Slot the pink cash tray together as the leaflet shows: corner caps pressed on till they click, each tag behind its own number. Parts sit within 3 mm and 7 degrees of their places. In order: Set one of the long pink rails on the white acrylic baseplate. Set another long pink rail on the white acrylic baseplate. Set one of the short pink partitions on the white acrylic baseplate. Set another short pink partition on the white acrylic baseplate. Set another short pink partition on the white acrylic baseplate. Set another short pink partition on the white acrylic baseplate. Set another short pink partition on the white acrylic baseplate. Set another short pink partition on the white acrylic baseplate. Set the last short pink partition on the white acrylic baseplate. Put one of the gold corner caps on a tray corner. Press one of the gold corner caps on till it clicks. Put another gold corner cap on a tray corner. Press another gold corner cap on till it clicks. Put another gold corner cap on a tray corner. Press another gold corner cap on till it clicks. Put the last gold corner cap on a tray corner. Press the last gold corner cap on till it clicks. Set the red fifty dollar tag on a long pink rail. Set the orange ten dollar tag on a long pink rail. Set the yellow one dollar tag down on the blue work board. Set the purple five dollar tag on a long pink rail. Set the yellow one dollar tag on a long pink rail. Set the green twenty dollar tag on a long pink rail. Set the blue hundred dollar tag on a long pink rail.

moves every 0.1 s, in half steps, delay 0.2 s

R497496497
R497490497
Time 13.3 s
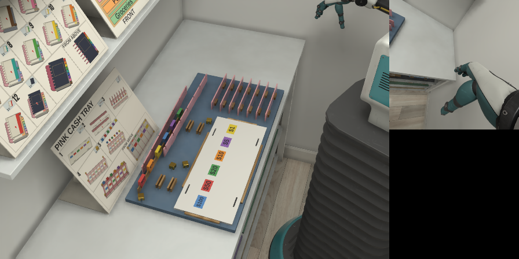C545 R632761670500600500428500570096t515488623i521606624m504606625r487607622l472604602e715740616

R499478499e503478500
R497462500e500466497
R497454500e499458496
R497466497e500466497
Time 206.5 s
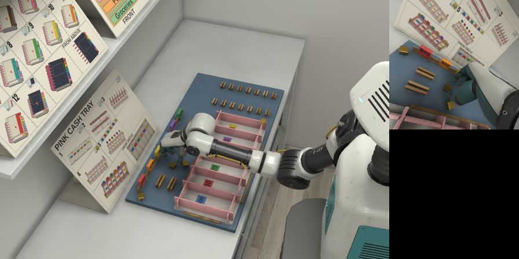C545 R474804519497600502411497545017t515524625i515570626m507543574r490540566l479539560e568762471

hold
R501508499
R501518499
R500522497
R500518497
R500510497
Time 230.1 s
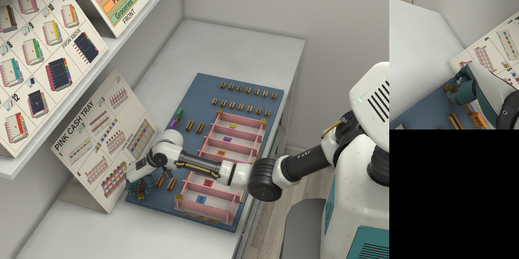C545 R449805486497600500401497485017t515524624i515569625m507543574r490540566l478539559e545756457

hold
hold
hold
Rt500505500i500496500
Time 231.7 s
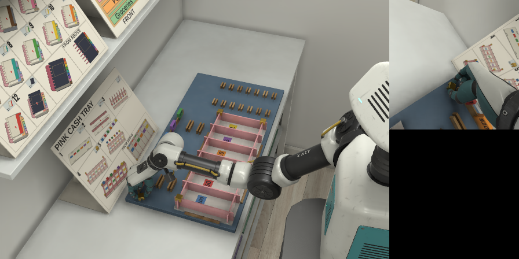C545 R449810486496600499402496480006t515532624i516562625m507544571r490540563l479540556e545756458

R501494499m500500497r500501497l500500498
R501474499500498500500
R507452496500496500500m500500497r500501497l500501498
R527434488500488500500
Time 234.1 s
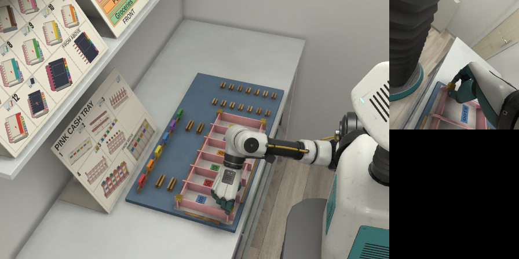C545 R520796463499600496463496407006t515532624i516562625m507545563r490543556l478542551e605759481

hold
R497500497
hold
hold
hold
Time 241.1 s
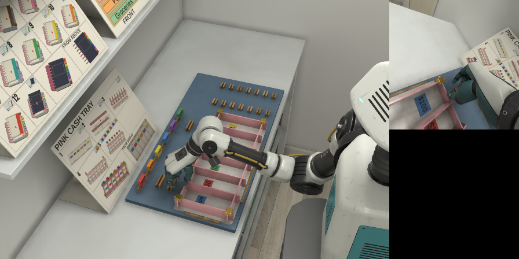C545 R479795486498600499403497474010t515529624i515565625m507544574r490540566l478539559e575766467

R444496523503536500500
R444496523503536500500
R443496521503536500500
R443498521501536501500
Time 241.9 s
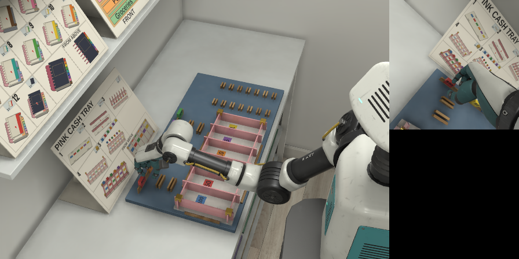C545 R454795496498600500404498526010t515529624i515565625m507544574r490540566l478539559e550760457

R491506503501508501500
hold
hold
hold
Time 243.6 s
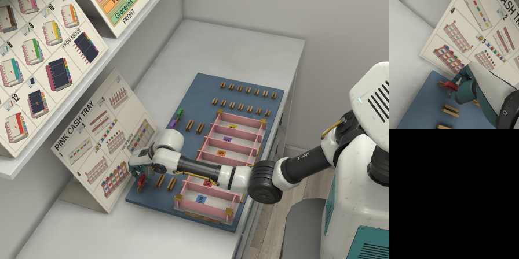C545 R449803499498600501407498538008t515530624i515563625m507544574r490540566l478539559e545757455

Rt500504500i500495500
Rt500504500i499500500
Rt500501499i500497499
Rt500505498i501492497m500500499r500500499l501500499
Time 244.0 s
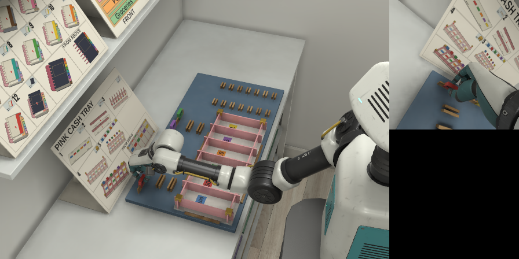C545 R449803499498600501407498538001t515535624i516559626m507544574r490540566l478539559e545757455

Rt501509497i502488496m500500497r500500497l501500497
Rt501511497i502488496
Rm500500497r500500497l501500497
Rm500500497r500500497
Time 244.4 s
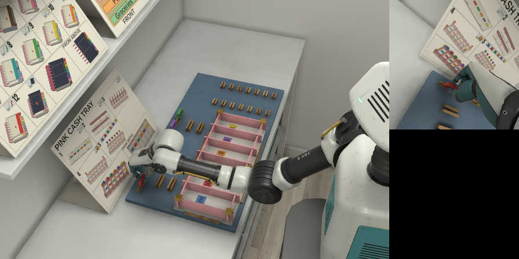C545 R449803499498600501407498538000t515536624i516558625m507544573r490541564l479539558e545757455

Rm500500497l500500498
Rm500500497r499500497l500500498
hold
Ri502488496m500500497r500501497l500501498
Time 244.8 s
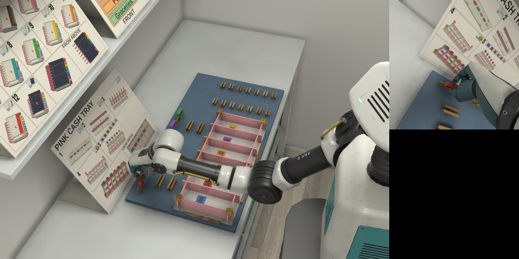C545 R449803499498600501407498538000t515536624i516558625m507544568r491540561l479539555e545757455

hold
R503494497m500500497r500501498l500501498
hold
hold
R503474497m500501499r500501499l500501499
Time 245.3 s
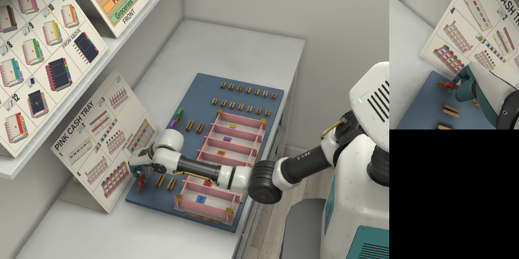C545 R449803499498600501407498538000t515536624i516557625m507544565r490541557l479540552e545757455

R507452499
R524436499
R547432503
R573450505
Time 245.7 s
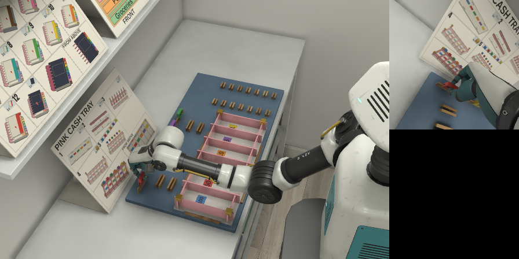C545 R450799499498600501407498538000t515536624i516557625m507545563r490542556l478541551e545757455

R593474505500500500500
R604490508
R604496508500502500500
R600502507
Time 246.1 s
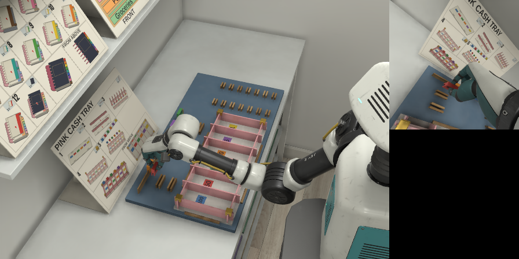C545 R464789500498600502408497538000t515536624i516557625m507545563r490542556l478541551e558763459

R592508504499502499500
R566514503
R540518501
R517512500
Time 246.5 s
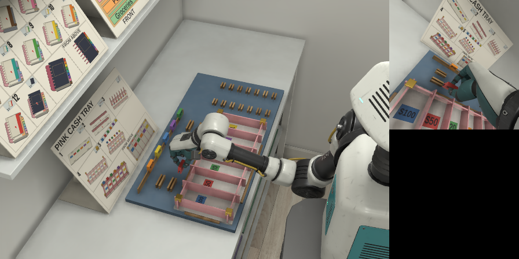C545 R485789502498600502408497539000t515536624i516557625m507545563r490542556l478541551e580767467

R504504499
hold
hold
hold
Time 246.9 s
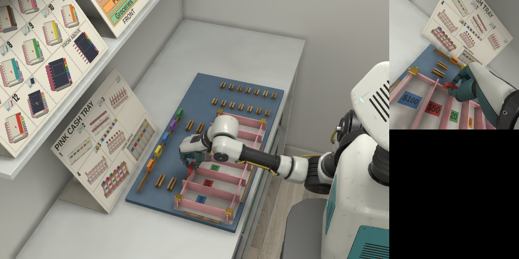C545 R491792502498600501408497539000t515536624i516557625m507545563r490542556l478541551e587767469

hold
hold
R499498499
hold
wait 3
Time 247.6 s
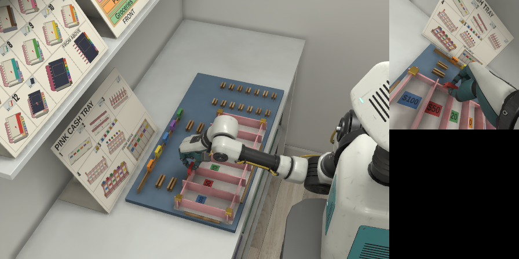C545 R490793502498600501408498539000t515536624i516557625m507545563r490542556l478541551e587767469

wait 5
R499496499500500497500
R497498497499500496500
R497498497499500496500
R499498499
R499498499500500497500
R497498497500500494500
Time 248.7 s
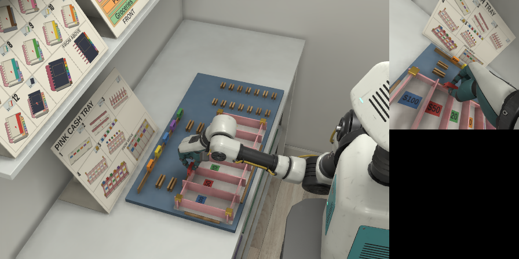C545 R490793502500600501408500539000t515536624i516557625m507545563r490542556l478541551e585767469

R497500497
R499502499500500497500
R499506499
R500508497
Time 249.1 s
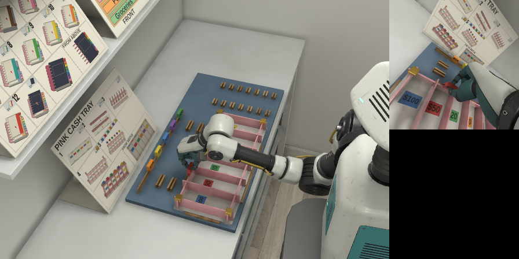C545 R490793502503600500408503539000t515536624i516557625m507545563r490542556l478541551e583767468

R501508499
R501508499
R500508497
R500508497
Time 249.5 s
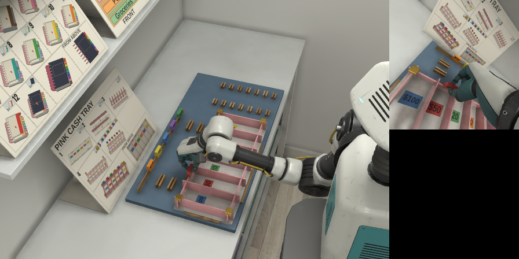C545 R490795502504600500408503539000t515536624i516557625m507545563r490542556l478541551e583767467

R500508497
R500508497
hold
hold
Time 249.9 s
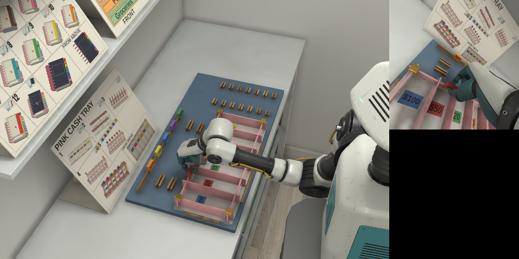C545 R490798502504600500408503539000t515536624i516557625m507545563r490542556l478541551e583768467

hold
Rt500506498i501494498
Rt500501500i500499500
Rt500498500i500502500
Rt500496500i499504500
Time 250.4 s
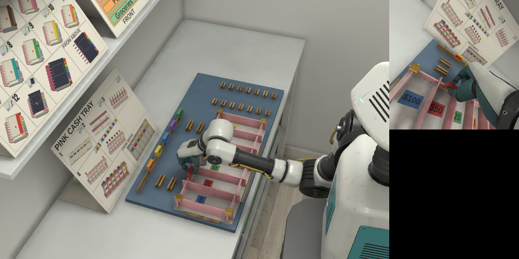C545 R490798502504600501408503539001t515536624i516557625m507545563r490542556l478541551e583768466

Rt500496500i499505500
Rm500500501
Rm500501503r500498503l501498502
Rt500499500m500499506r500498506l500498505
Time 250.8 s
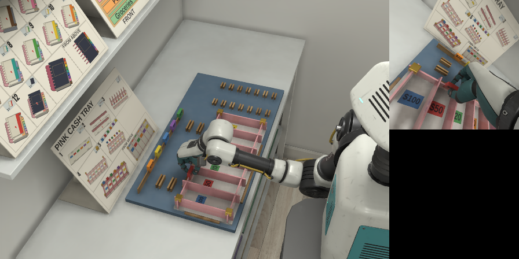C545 R490798502504600500408503539007t515531624i515562626m507545563r490542556l478541551e583768466

Rm500499504r500499505l500499504
Rm499499506r500500503l500500503
R501486499t500498500i500501500m499499505r500500502l500501503
R501466499r500500502
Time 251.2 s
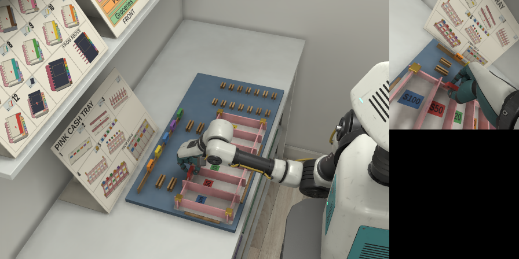C545 R490798502504600500408503539008t515531624i515564626m507544568r490540561l478539555e583768466

R487448504m500500502r500500502l500500502
R460436513500500503500m500500502r500500502
R433444522r500500502
R413466530501498504500l501500501
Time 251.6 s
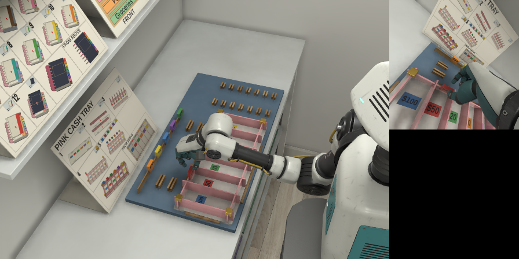C545 R488791503503600500408503539010t514529624i515565626m506543573r490540564l478540558e581767468

R402486533501498504500
R399498533500500506500
R409514532501500507500l500499501
R427538525
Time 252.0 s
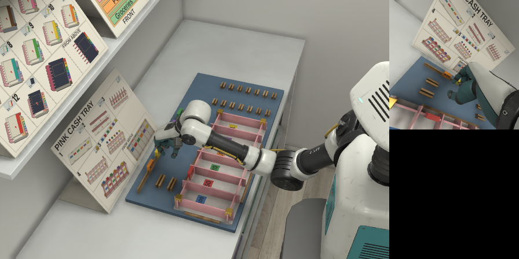C545 R469785510501600500408501538010t514529624i515565626m506543574r490540565l479540559e563761469

R454550516
R482550504
R499536499503500503500
R503518497
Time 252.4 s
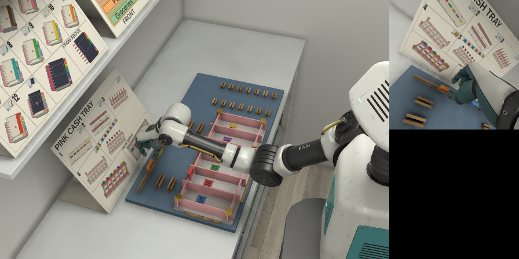C545 R455794515499600500408499538010t514529624i515565626m506543574r490540566l479539560e548754468

hold
hold
hold
hold
R503496497
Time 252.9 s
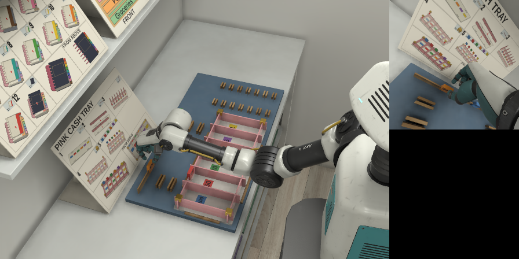C545 R455798515498600501408497538010t514529624i515565626m506543574r490540566l479539560e548754467

hold
hold
R503496497
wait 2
R501508499
R503518497500498500500
R503524497
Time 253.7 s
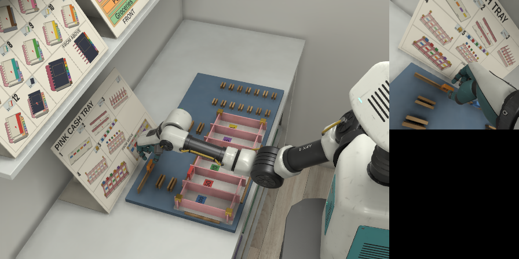C545 R455798515498600501408497538010t514529624i515565626m506543574r490540566l479539560e548755467

R503520497
R503510497
hold
R500496497
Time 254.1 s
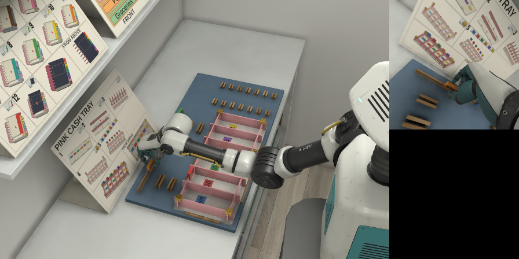C545 R455803515498600501407498537010t514529624i515565626m506543574r490540566l479539560e548755466

Rt501505500i501494500
hold
Rt500505500i500493500
Rt500504500i500493500
Rt500504500i501493499
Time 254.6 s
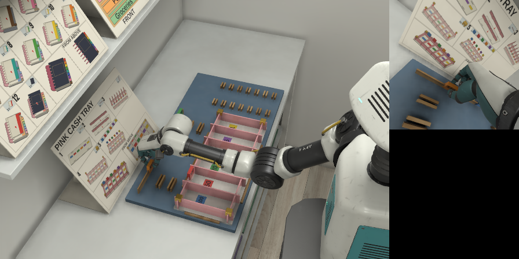C545 R455803515498600501407498537004t515532624i516560626m506543574r490540566l479539560e548755466

Rt500502499i501495498
Rt501506498i502492497m500500498r500500499l500500499
Rt501511496i502488495m500500497r500500497l501500497
Rt501512496i502487495m500500497
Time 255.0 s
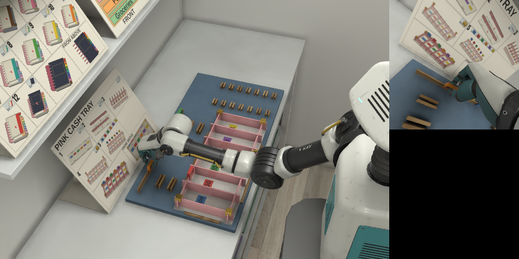C545 R455803515498600501407497537001t515534625i516557626m506543574r490540566l479539560e548755466

R503496497m500500497r500500497l501501497
Rm500500497r500500497l501500497
Ri502487495m500500497l500500498
Rm500500497r499500497l500500498
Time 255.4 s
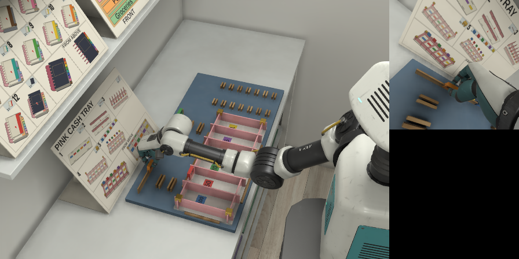C545 R455803515498600501407498538000t515535624i516556626m506543571r491540562l479539557e548755466

R503492497
R503476497m500500497r500501497l500501498
R506456500
R520436506m500500497l500501498
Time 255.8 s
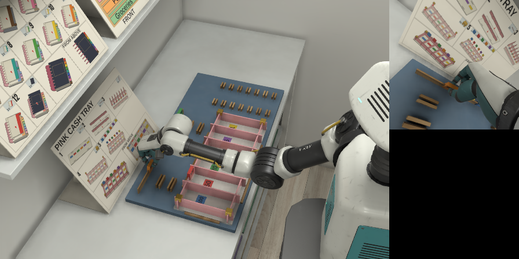C545 R455803515498600501407498537000t515535624i516556626m506544568r490540559l479539554e548755466

R541430514
R567448527m500501498r499501499l500501499
R587472536
R595488542
